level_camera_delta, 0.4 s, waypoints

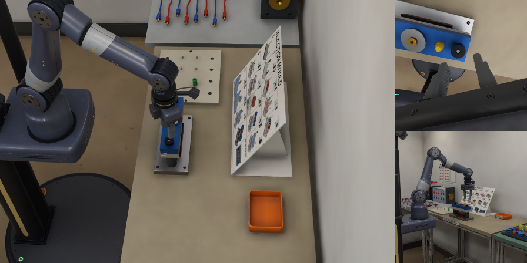R -135 1324 1121, -1 100 0, 44 0 -90, 40. Base. Camera 1523, -3 77 64, 100 4 0

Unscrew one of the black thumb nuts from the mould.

R504515503499514499500
